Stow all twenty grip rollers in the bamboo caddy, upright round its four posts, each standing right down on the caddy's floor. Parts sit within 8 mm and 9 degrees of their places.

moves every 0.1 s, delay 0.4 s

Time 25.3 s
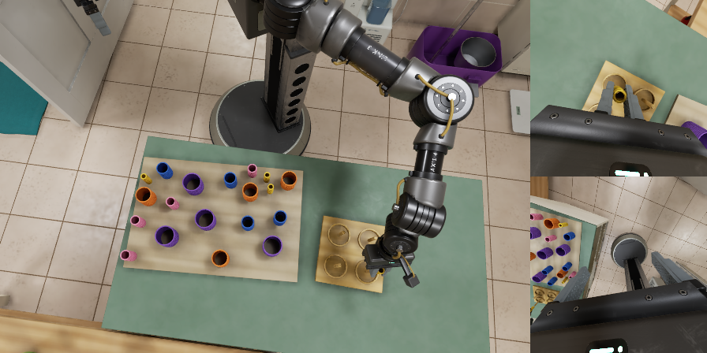C574 R411672397500600500459500591110e414593461 L586748254503592462400500492018e597662337

L500533501
L500528500
L500518500
L500509501
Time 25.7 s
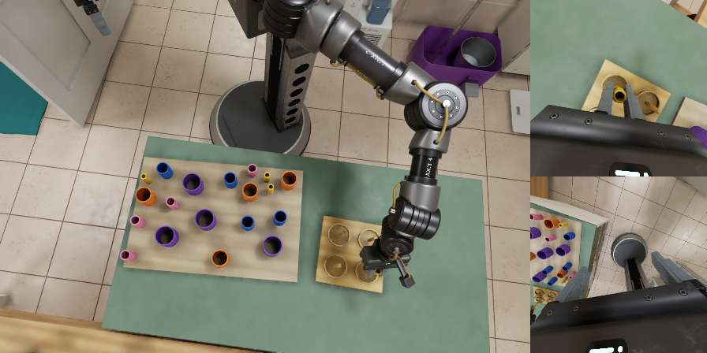C574 R411672397500600500459500591110e414593461 L586755254503592462400500492018e596666336

hold
hold
hold
hold
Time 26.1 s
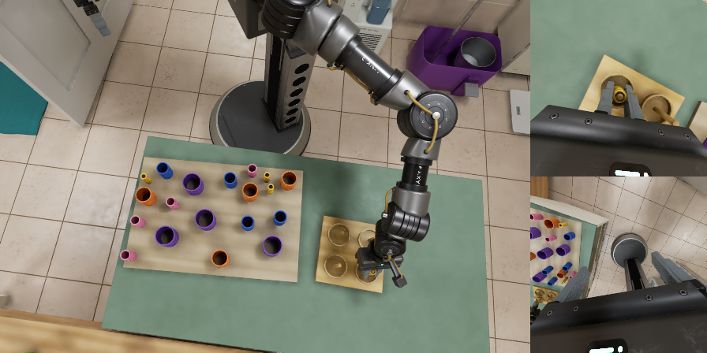C574 R411672397500600500459500591110e414593461 L586765254503592462400500492018e594672335

L500500500500500499514
L500499500500500499512
L499499501500500500500
hold
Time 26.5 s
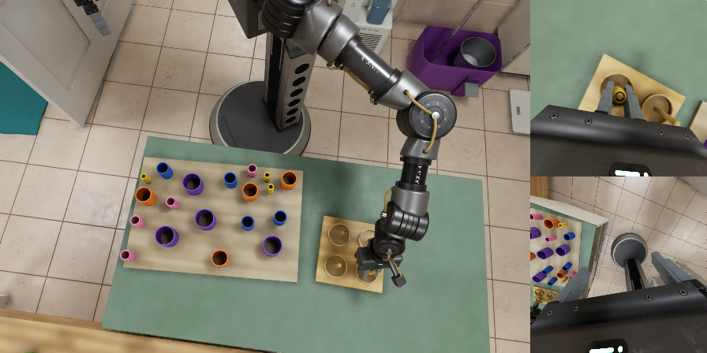C574 R411672397500600500459500591110e414593461 L586765254503592461400500492018e594673335

hold
hold
hold
hold
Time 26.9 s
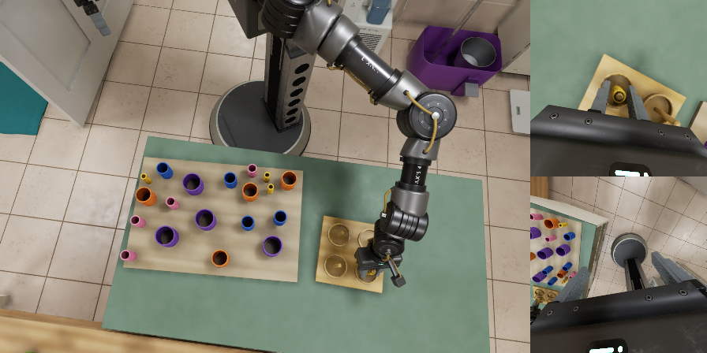C574 R411672397500600500459500591110e414593461 L586765254504592461400500492030e594672335

L500493500
L500486500e503495503
L500479500
L500476501
L499474502
L497473504500501500505
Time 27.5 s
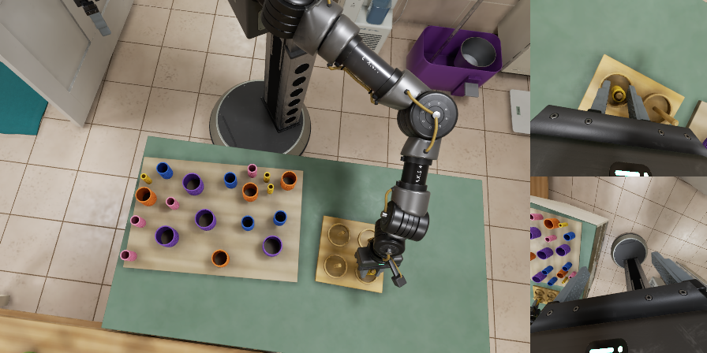C574 R411672397500600500459500591110e414593461 L586763254503592461400500492030e594672335

L491477509500505500500
L484483514500510500500e509493513
L480490517500515500500
L478495518500518500500
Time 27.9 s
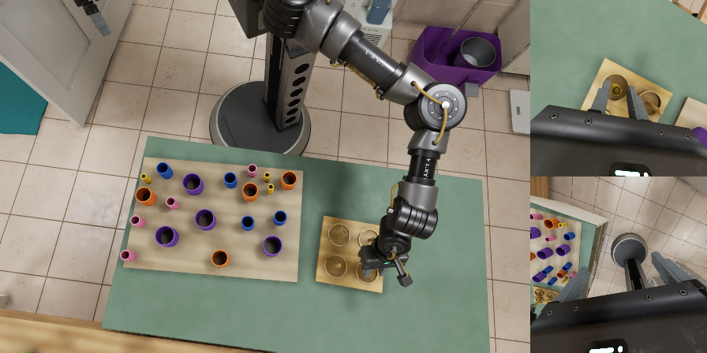C574 R411672397500600500459500591110e414593461 L586754254503592461400500492030e596667336

L477499520500519500500
L476500520500520501500
L477501521500520501500
L477501521500520500500
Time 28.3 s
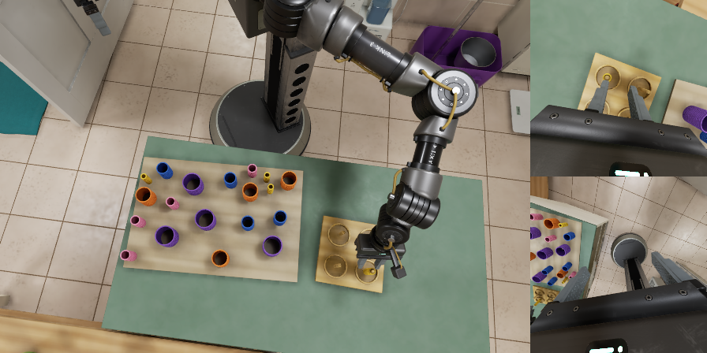C574 R411672397500600500459500591110e413593461 L579747260497592461400500508035e600663341

L477501521500520500500e504498507
L477500521501520500500e503500506
L477500521501520501500
L477500520500520501500
